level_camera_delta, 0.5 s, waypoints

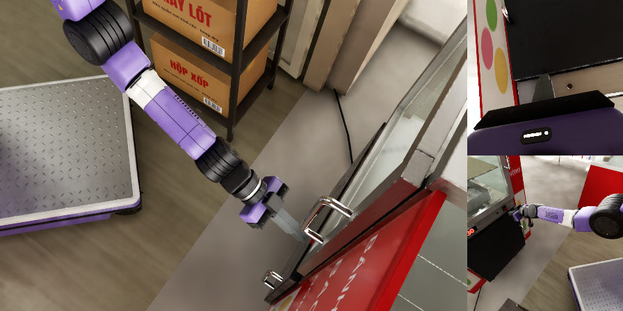R 196 978 234, 72 50 -48, 55 1 83, 0. Camera 1596, 4 92 40, 100 -5 0

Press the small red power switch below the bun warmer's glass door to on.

R514498488500500500500
